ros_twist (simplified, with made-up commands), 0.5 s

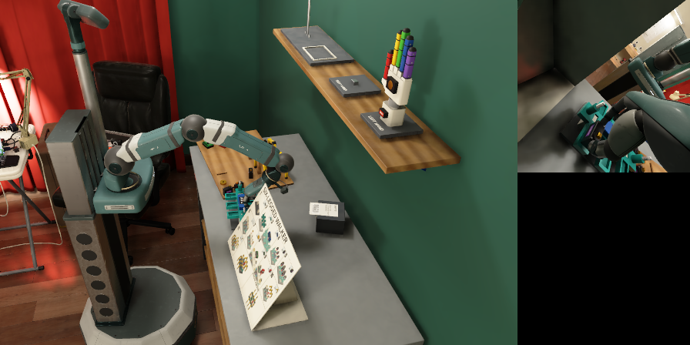R 576 -56 95, -1 14 -99, -100 -9 0, 21, tips 15 22 124, 15 71 125, 7 45 63. Base. Camera 549 -1461 1258, 3 81 -58, 100 -3 0

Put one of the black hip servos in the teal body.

twist: {linear: {x: -0.002, y: 0.001, z: -0.010}, angular: {x: 0.00, y: -0.03, z: 0.00}}
gripper: {position: 0.006}
thumb: {thumb_x: 0.000, thumb_y: 0.000, thumb_z: 0.000}
index: {index_x: 0.000, index_y: 0.000, index_z: 0.000}
middle: {middle_x: 0.000, middle_y: 0.000, middle_z: 0.000}
cmd_vel: {linear: {x: 0.000, y: 0.000}, angular: {z: 0.000}}
